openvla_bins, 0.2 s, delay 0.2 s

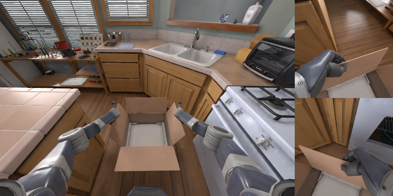R 280 186 924, -28 32 90, 95 22 22, 0, tips 15 49 122, 21 63 124, 4 63 125, -13 63 121, -28 84 109. L -291 191 918, 27 31 91, 95 -24 -19, 8, tips 16 -52 121, 21 -84 128, 5 -66 124, -13 -77 121, -28 -81 110. Base. Head 0 41. Camera 1327, 0 -75 -66

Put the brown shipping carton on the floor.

128 131 130 128 128 128 0 128 128 128 128 128 128 128 128 128 128 128 128 128 128 128 128 130 130 128 128 128 0 128 128 129 128 128 128 128 128 128 128 129 128 128 128 128 128 128 128 128 128
